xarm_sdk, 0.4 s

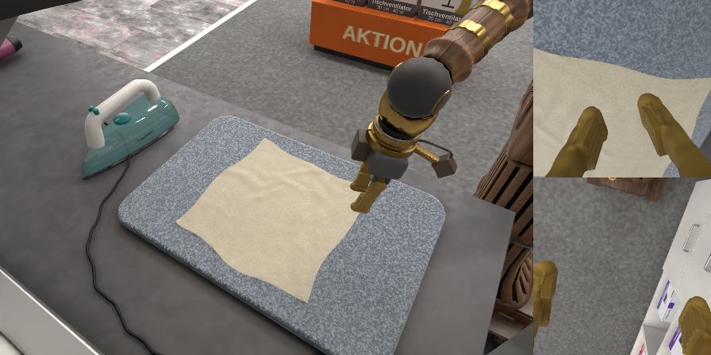R 364 25 1152, 0 0 -100, 0 100 0, 100. L 363 649 1066, 14 8 -99, -42 91 2, 28. Camera 280 1039 1532, 38 -55 -75, -84 -54 -3
right.set_servo_cartesian([363.7, 24.8, 1151.8, -179.8, 0.1, 180.0])
right.set_gripper_position(850)
left.set_servo_cartesian([362.9, 649.3, 1065.9, 179.0, 9.4, -155.4])
left.set_gripper_position(239)

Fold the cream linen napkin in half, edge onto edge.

right.set_servo_cartesian([363.7, 24.9, 1151.9, -179.8, 0.1, 180.0])
left.set_servo_cartesian([375.1, 755.0, 1004.6, 179.3, 15.0, -143.7])
